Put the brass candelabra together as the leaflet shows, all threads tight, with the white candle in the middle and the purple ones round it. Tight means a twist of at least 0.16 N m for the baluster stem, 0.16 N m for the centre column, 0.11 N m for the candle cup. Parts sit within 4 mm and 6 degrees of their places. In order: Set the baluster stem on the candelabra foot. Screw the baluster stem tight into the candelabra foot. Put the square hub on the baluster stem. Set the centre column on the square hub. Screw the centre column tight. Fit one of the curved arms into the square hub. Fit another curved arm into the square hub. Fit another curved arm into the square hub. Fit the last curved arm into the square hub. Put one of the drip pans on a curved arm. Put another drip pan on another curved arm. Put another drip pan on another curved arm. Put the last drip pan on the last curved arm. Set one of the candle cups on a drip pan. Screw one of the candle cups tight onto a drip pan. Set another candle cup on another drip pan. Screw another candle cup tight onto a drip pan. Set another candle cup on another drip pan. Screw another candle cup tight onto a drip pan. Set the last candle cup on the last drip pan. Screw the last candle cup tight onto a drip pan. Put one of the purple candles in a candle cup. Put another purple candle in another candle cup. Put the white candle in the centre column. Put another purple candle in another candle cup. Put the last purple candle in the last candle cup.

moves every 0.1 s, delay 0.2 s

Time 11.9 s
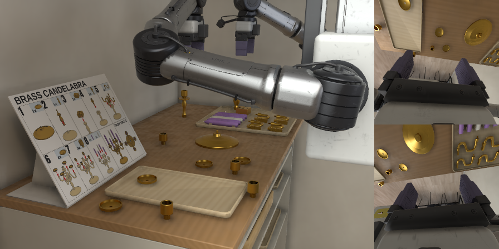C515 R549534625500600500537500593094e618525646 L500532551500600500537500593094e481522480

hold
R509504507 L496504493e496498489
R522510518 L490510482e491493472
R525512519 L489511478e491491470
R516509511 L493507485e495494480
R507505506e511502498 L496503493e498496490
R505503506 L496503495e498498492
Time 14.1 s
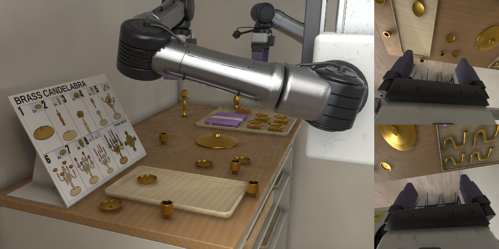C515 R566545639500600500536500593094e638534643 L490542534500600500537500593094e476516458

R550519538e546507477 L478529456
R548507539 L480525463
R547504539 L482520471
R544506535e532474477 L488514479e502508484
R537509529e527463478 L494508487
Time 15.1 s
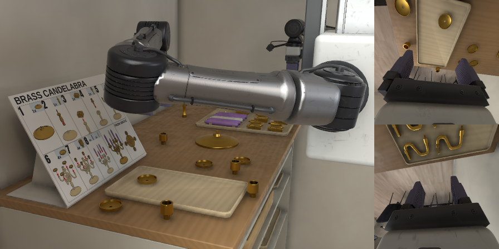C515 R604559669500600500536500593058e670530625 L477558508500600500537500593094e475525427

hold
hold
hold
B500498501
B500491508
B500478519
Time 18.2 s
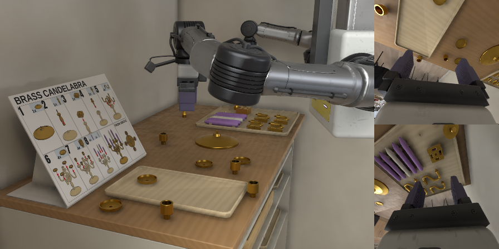C515 R565562721500600500567500574058e640529692 L498558519500600500506500600094e521525442

R488509527501553500500
R488508526501551500500
R488512524500541500500
R489516520500528500500
R494517512500514500500
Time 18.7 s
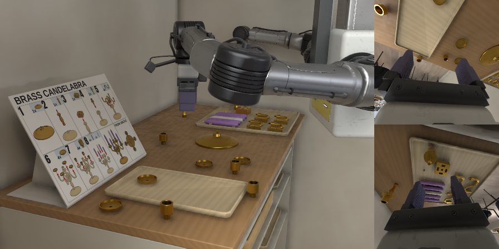C515 R559568734500600500599500489058e630531695 L498558519500600500506500600094e521525442

R498515505501505500500
R501509501
hold
R500500500
hold
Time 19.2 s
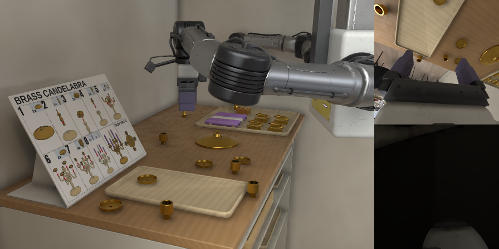C515 R556575740500600500593500463058e625532696 L498558519500600500506500600094e521525442

hold
hold
R501511500
R501522501
R502528501
R501527500
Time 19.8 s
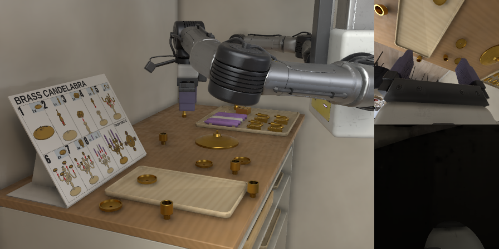C515 R557578740500600500593500463058e625532696 L498558519500600500506500600094e521525442

R500523500
R500518500
R500510500
hold
hold
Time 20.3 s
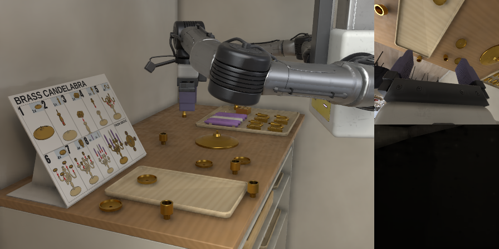C515 R557590740500600500593500463058e625533696 L498558519500600500506500600094e521525442

R500499500500500500460
R500500500500500500460
R500500500500500500460
R500500500500500500460
R500500500500500500460
R500500500500500500464
